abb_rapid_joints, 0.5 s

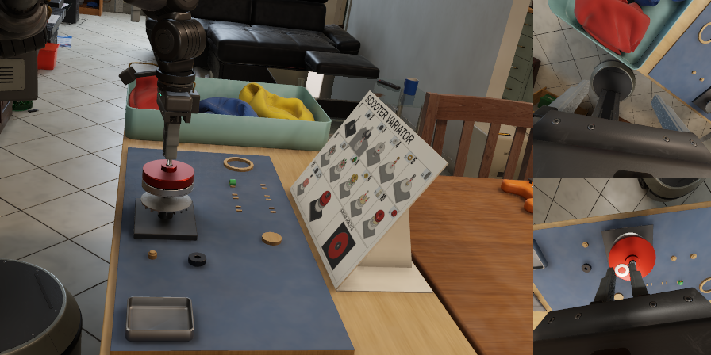R joints 16 123 -25 122 -68 24 130, 276 -582 179, 0 0 -100, 26 96 0, 24. L joints 150 -3 -113 102 -47 53 -156, 386 -28 324, 0 0 -100, 0 -100 0, 110. Torso joints 594. Base. Camera -190 -1580 623, 52 75 -40, 85 -52 13
T_ROB_R: MoveAbsJ [16.5,123.2,-25.0,121.6,-67.8,24.0,129.6], vmax, fine, tool0;
T_ROB_R: g_MoveTo 24.4;
T_ROB_L: MoveAbsJ [150.3,-3.1,-112.6,102.3,-46.9,53.0,-155.7], vmax, fine, tool0;
T_ROB_L: g_MoveTo 110.0;
Set_torso [594.4];
Set_base [0.0,0.0,0.0];

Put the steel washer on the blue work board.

T_ROB_R: MoveAbsJ [23.2,125.1,-38.7,113.5,-66.9,24.8,109.5], vmax, fine, tool0;
T_ROB_R: g_MoveTo 21.9;
